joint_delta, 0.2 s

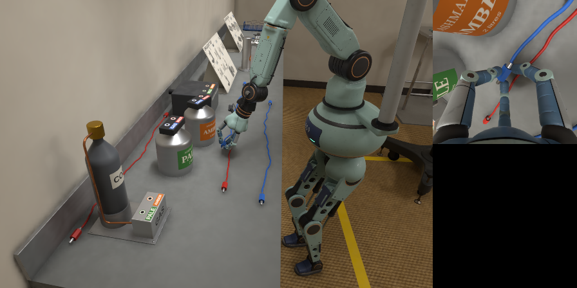R joints -12 37 122 -115 14 -36, 491 49 868, 40 -13 -91, -85 31 -42, 23, tips 0 -14 146, 20 10 146, -20 11 146. Torso joints 316. Base. Camera 687 1077 1516, -13 -84 -53, -99 15 1

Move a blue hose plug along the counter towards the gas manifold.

R447514446694504352486t500508496i487493494m513493494
